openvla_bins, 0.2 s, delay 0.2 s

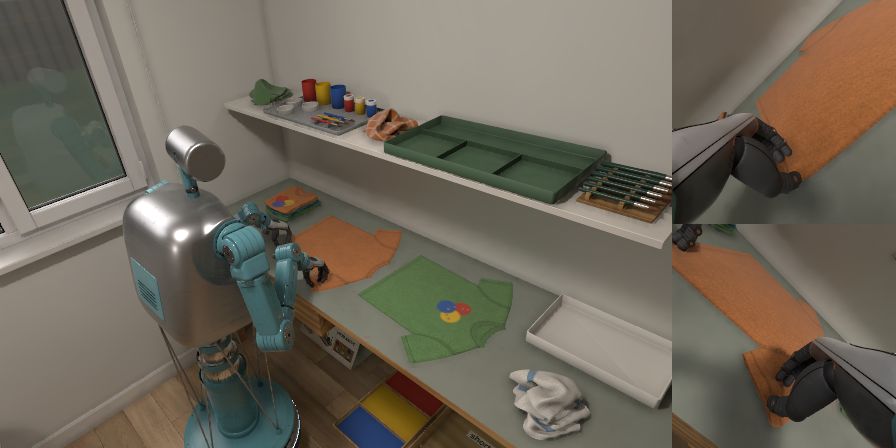R -74 214 1689, 9 84 53, 73 -42 54, 24, tips 15 28 124, 21 66 125, 4 68 125. L -223 84 1924, 10 84 53, -73 42 -54, 25, tips 15 -28 124, 21 -68 125, 4 -69 125. Base. Camera 1875, -9 -85 -52

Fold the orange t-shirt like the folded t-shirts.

129 128 129 128 128 128 0 128 129 128 128 127 128 128 126 128 129 128 129 128 128 128 0 129 126 127 128 130 127 128 130 128 128 128 128
